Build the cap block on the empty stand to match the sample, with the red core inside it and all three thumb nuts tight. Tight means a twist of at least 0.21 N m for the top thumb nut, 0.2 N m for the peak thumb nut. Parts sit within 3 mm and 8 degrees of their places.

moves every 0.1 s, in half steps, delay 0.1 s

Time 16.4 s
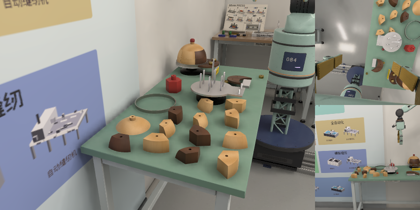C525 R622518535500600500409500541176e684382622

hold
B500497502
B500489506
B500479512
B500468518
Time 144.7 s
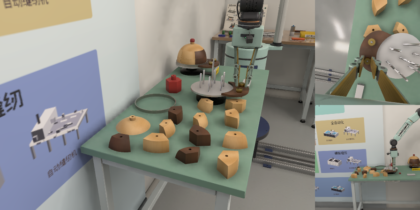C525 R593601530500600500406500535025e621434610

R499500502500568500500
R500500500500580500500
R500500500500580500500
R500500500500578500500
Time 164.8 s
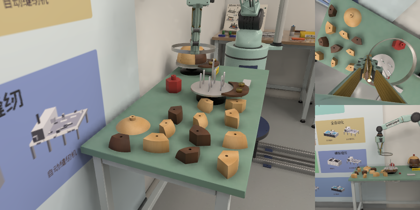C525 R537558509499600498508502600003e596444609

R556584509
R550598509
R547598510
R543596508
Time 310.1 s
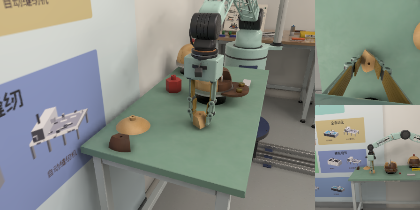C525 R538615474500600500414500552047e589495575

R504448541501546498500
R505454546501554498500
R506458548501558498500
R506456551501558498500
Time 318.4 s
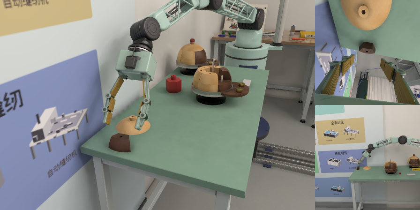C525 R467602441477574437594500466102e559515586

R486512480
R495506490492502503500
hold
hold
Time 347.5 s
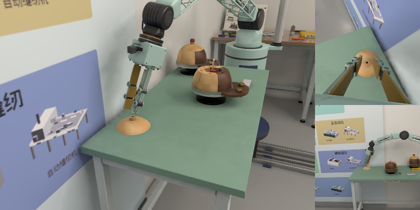C525 R472603475468592478444500583042e567499586

hold
hold
hold
hold
R499516502
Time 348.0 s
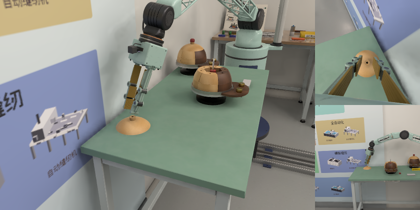C525 R472603475468592478444500583042e567498587

R499528502
R498530499
R500520500
R500518500
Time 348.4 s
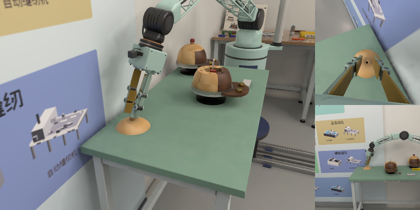C525 R472607475468592478444500583042e566500586

R500520500
R500514500
R500506500
hold
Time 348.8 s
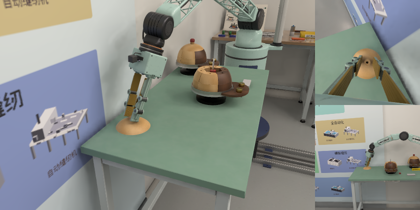C525 R472611475468592478444500583042e566501586

R500502500500500500460
R500500500500500500460
R500500500500500500460
R501502498500500500470
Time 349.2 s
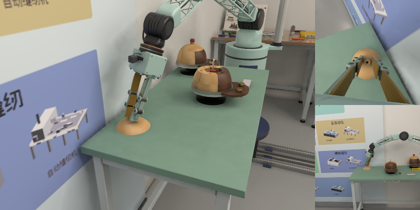C525 R472611475468592478444500583030e566501586

hold
hold
R500502500
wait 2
R506486502
R513468509
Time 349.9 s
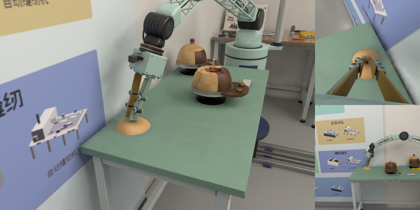C525 R472611475467592478444500583023e566501586

R533442523
R554432539
R571430549
R577438554
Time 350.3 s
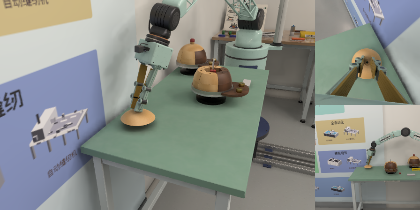C525 R479601479466591476444501583023e572485590

R580444557
R583442560507498495500
R586438559
R588438561
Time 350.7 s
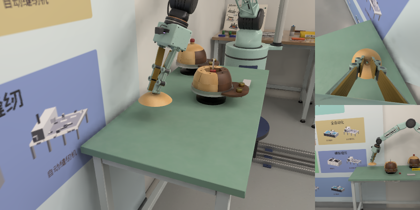C525 R497588492466591476443501582023e584459601

R588438561
R586438559504500495500
R583440560
R583440560
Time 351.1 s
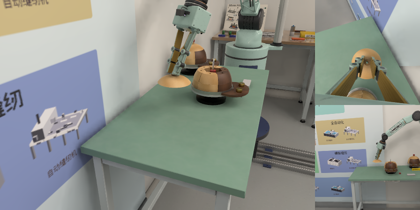C525 R516575505466591475443501582023e598439614

R586440559507500495500
R586440559
R589450559505498497500
R592462562
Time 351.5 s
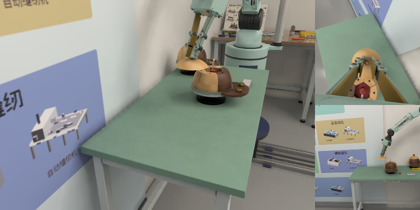C525 R536562519467591476442501582023e612424628

R589482562
R582498558
R559512541504500495500
R534516522
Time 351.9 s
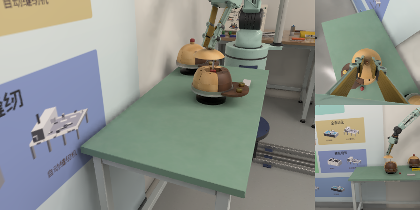C525 R555557532466591475441500581023e624413641

R512514508
R503506500
hold
hold
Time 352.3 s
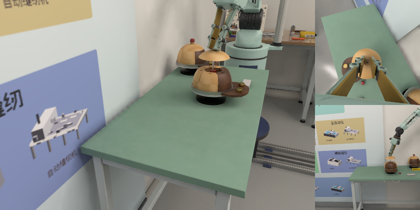C525 R560560535468592477441500581023e626413642

R497504500
R497508500
R500512500
R500510500
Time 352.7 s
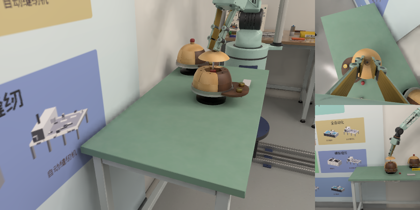C525 R560561535468592477441500581023e625413641

R500510500
R500512500
R501522498
R500532500
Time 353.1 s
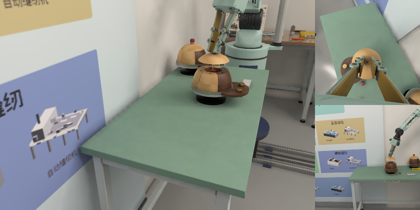C525 R560564535468592477441500581023e625414640

R500538500
R502536501
R500526500
R500518500
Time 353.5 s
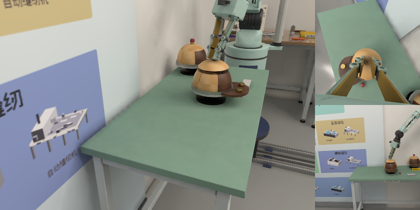C525 R560572535468592477442500581023e623416636

R500512500
R500508500
hold
R500502500
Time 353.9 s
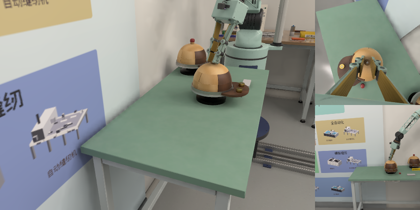C525 R560575535468592477441500581023e622417634

hold
hold
R500502500502500501510
R500502500502500501507
hold
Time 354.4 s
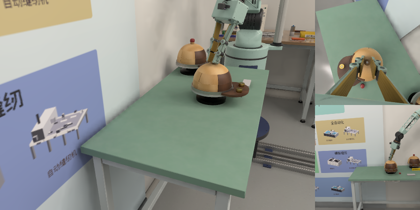C525 R560575535468592477441500581023e622417634

hold
R502496501
R505484504501498498500
R515476510505492497515
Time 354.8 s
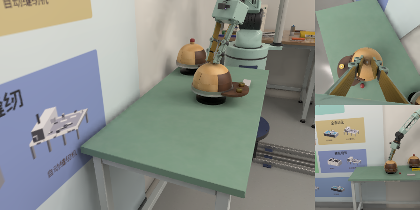C525 R560574535468592477441499581030e622417634

R531476522512486492500
R546486530518480489500
R555500537520474486500
R559516541520472483500
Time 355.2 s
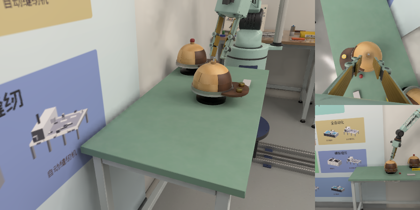C525 R568570541475595483432496573045e625415639

R559524541520472480500
R553540536519474482500
R546562530517478483500
R539582526513482485500
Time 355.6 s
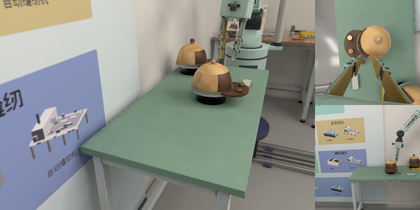C525 R580577549489599492418495557045e625415638

R531590522511486488500
R524594518506488490500
R521594516505490491500
R515578513504492493500
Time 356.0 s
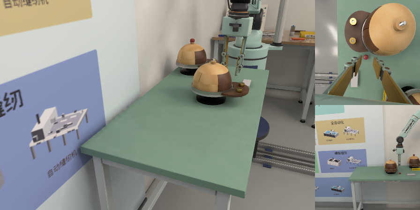C525 R586597554497600498412498547045e620422627

R510556506
R505532504
R502512501
hold
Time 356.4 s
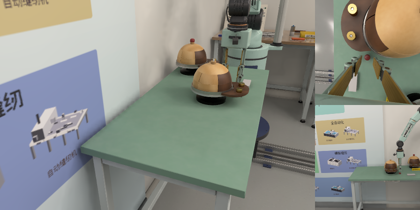C525 R588608555500600500411500545045e616428619

hold
hold
R500514497
R498528493
R498538493
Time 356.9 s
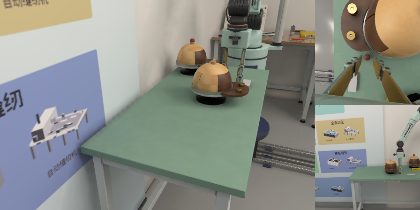C525 R588609555500600500411500545045e616429618

R498538499
R500532500500500500500
R500522500
R500510500
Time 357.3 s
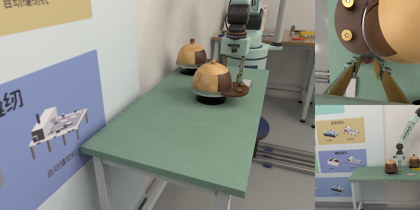C525 R588617554500600500411500545045e614434613

R500506500
hold
hold
R500500500500500500460
R500500500500500500460
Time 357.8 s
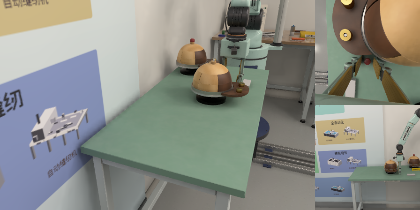C525 R588619554500600500411500545045e613434612

R500500500500500500460
R500500500500500500465
hold
hold
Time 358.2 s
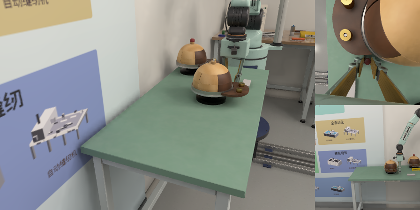C525 R588619554500600500411500545026e613434612

hold
hold
R500482500500498500500
R498460499500494500500
R496432499500486500500
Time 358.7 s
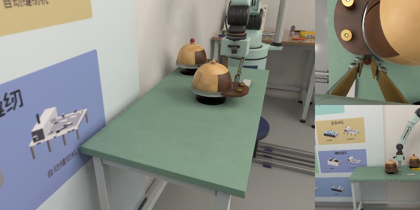C525 R588616554500600500410500544026e614434613

R491414495500478500500
R488404492501472498500
R487408491501466498500
R485412490503460500500
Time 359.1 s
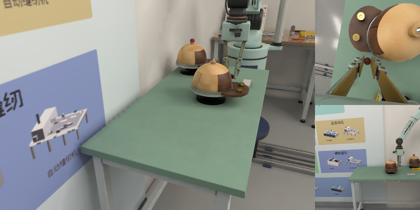C525 R586597553500600499404500527026e618425623

R484418488503454500500
R481430486503450500500
R478442486501446498500
R476458485500442500500
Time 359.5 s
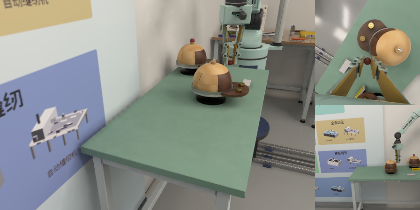C525 R582580550500600500400500491026e620419632

R475472483500438500500
R476482482500436500500
R475486483500436500500
R476486485499438502500
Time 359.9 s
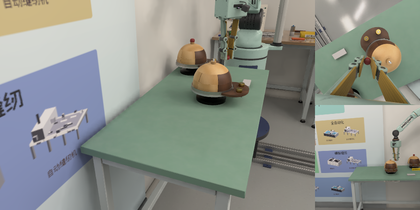C525 R577574547501600500416501445026e618419633

R475486483499438502500
R476488485499436502500
R475488483499436502500
R476488485499436502500
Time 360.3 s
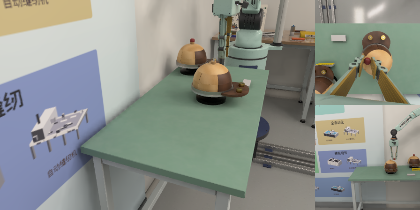C525 R572571543501600500452500412026e616421631

R476488482499436502500
R478490483500436500500
R476488485499436502500
R476490485499436502500
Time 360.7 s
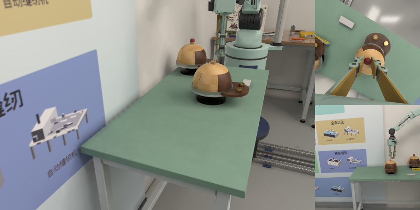C525 R566568539501600500501500400026e614422629

R476490485499438502500
R476496485500440500500
R479498487500448500500
R485506490499464502500
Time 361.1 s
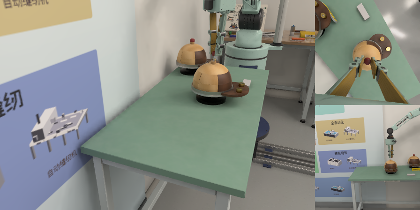C525 R561566536501600500546500411026e611425627

R492512493499480502500
R497510497499492502500
hold
R502498501
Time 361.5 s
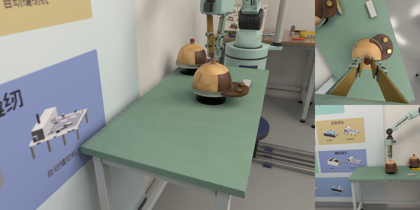C525 R559568535500600500558500419026e609426625

hold
hold
R502504501
R503508503
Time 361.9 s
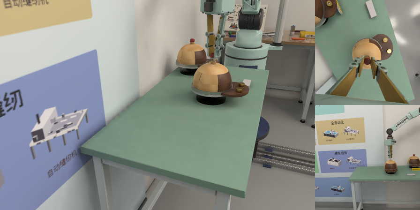C525 R560568535500600500558500418026e610426626

R502510501
R500510500
R500510500
R500510500
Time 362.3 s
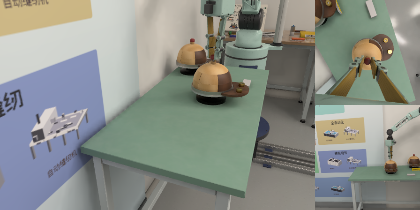C525 R560570535500600500558500418026e609426625

R500512500
R500500500
hold
hold
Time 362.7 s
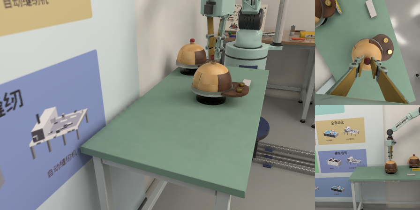C525 R560570535500600500558500418026e609426625

hold
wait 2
R500490500
R500482500
R500486500
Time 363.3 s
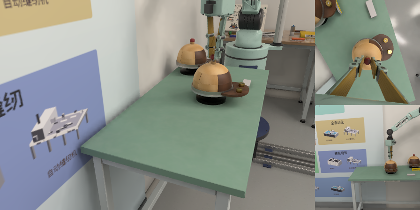C525 R560569536500600500558500418026e609426626

R498496499
hold
hold
hold
R502506501
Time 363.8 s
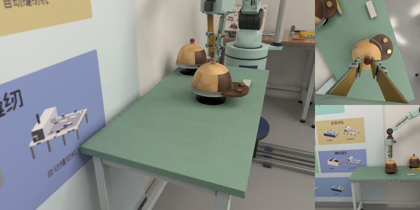C525 R560568535500600500558500418026e610426626

R500510500
R500512500
R500510500
R500510500
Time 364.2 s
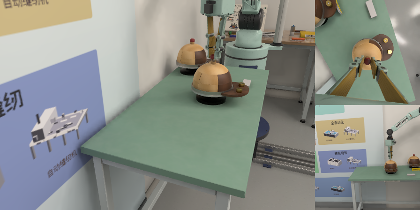C525 R560570536500600500558500418026e609426625

R500510500
R500512500
R500500500
hold
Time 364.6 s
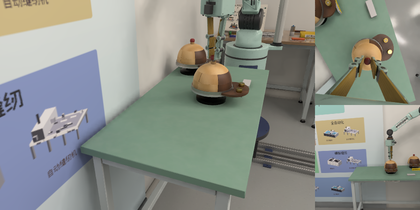C525 R560570536500600500558499418026e609426625

hold
hold
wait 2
R500490500
R500482500
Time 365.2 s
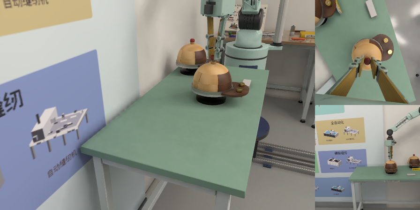C525 R560570536500600500558500418026e609426625

R499484502
hold
hold
hold
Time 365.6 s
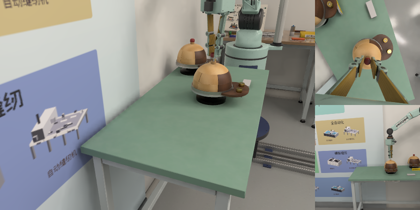C525 R560567536500600499558499418026e610425626

R501502498502500501500
R500504497
R497508497
R497510497
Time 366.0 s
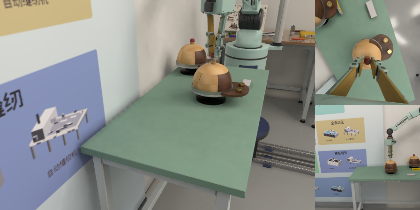C525 R560568535500600500558500418026e610426626

R498512499
R500510500
R500510500
R500500500
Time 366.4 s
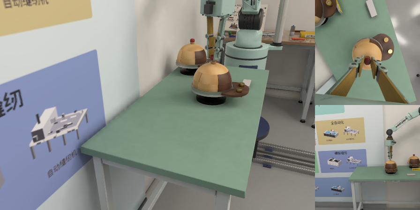C525 R559570535500600500558500418026e609427625

hold
hold
hold
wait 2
R500490500
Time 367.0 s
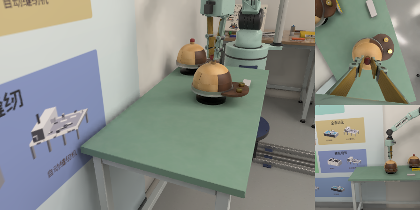C525 R559570535500600500558500418026e609427625

R500484500
R500486500
hold
hold
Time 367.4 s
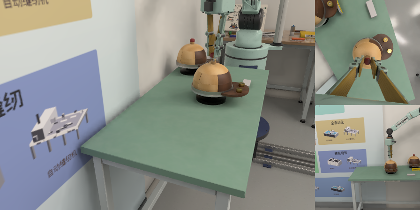C525 R559567535500600500558500418026e610426626

R502502501
R503504503
R505506504
R505508504498500499500
